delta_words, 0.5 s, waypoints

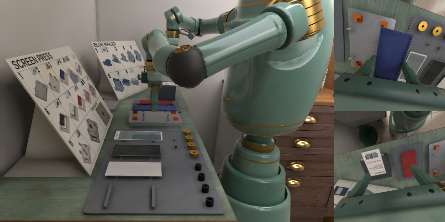R 28 151 1180, 0 100 0, 5 0 -100, 110. L -34 249 830, 0 100 -1, 10 -1 -100, 71. Base. Camera 334, 2 31 95, 100 -5 0

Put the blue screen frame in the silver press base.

R right 0 tipaway 0 L right 2 down 18 away 72 tipaway 0 close 3 B500500500
